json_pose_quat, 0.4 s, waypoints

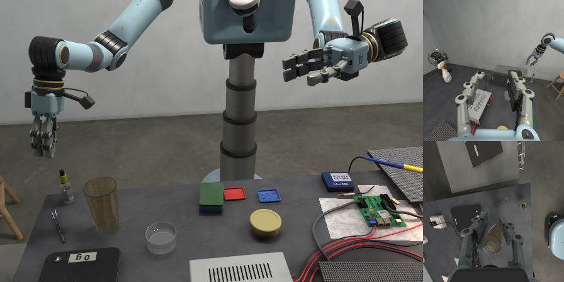R 571 -576 207, 29 -17 -94, -94 13 -32, 24. L 700 -31 427, 36 -92 -15, -93 -35 -9, 60. Camera 1334 -270 696, -84 9 -54, 11 99 0
{"right": {"position": [0.571, -0.576, 0.207], "rotation": [0.059, -0.641, 0.748, -0.161], "gripper": 0.024}, "left": {"position": [0.700, -0.031, 0.427], "rotation": [0.342, 0.607, -0.454, 0.554], "gripper": 0.060}}

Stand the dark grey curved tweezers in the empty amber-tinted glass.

{"right": {"position": [0.603, -0.572, 0.227], "rotation": [0.011, -0.844, 0.504, -0.184], "gripper": 0.027}, "left": {"position": [0.700, -0.030, 0.426], "rotation": [0.342, 0.607, -0.454, 0.556]}}
